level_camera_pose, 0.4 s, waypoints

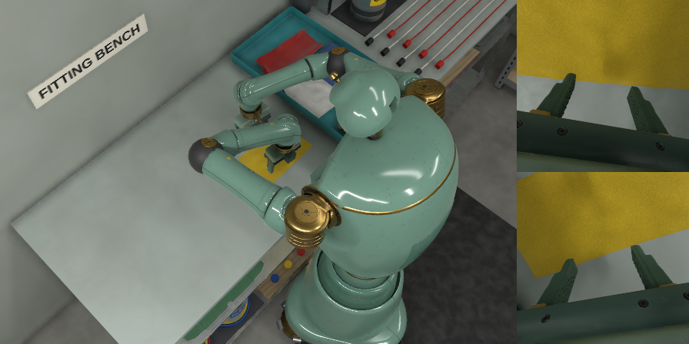R 0 1507 988, 10 99 -12, -77 0 -63, 72. L 79 1509 892, -5 100 6, 78 0 63, 69. Base. Camera 2330, 1 87 49, 100 -1 0
R500877497510599488423500437072 L520877473495600506578500563069 B500500500

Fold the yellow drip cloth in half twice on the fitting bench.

R500880495512599488430500428069 L520880475494600506569500572069
